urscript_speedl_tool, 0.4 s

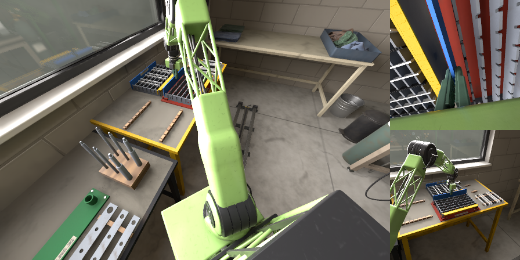R -141 558 981, 0 100 0, 93 0 -37, 5. Base. Camera 627, 0 76 65, 100 0 0

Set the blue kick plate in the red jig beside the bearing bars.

speedl(in_tool([0.001, -0.001, 0.039, 0.00, 0.00, 0.00]), a=5)
rq_move(255)
set_base([0.000, 0.000, 0.000])
